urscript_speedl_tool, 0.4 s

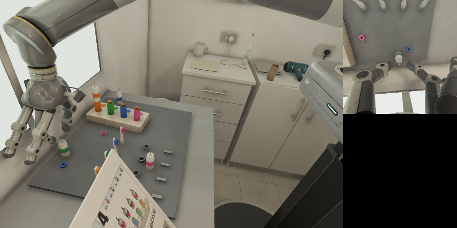R -300 412 443, -2 100 -5, -26 -6 -96, 34, tips 0 -30 176, 30 124 157, 0 28 178, -30 125 157. Base. Camera 523, 6 58 81, 100 -10 0

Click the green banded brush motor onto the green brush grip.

speedl(in_tool([0.000, -0.004, 0.075, 0.00, 0.00, 0.00]), a=5)
rq_move(198)
set_thumb([0.000, 0.000, 0.000])
set_index([0.000, 0.000, 0.000])
set_middle([0.000, 0.000, 0.000])
set_ring([0.000, 0.000, 0.000])
set_base([0.000, 0.000, 0.000])
